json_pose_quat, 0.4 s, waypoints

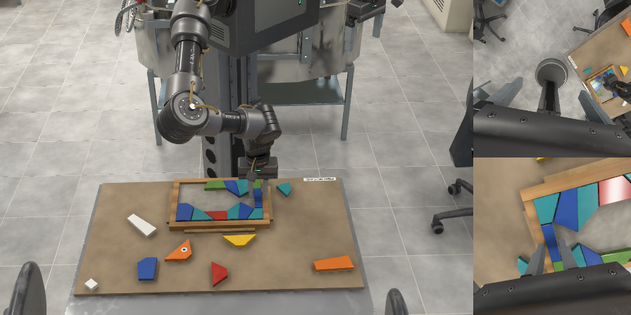R 339 -287 55, 0 0 -100, -66 -75 0, 28. L 379 79 437, 0 0 -100, 0 -100 0, 110. Base. Camera 1272 -1156 1172, -60 51 -61, 66 75 -2
{"right": {"position": [0.339, -0.287, 0.055], "rotation": [0.001, -0.936, 0.352, -0.001], "gripper": 0.028}, "left": {"position": [0.379, 0.079, 0.437], "rotation": [0.000, 1.000, 0.001, 0.000], "gripper": 0.110}, "base": [0.000, 0.000, 0.000]}

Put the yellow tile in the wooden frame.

{"right": {"position": [0.364, -0.331, 0.065], "rotation": [0.000, -0.831, 0.556, -0.001], "gripper": 0.051}}
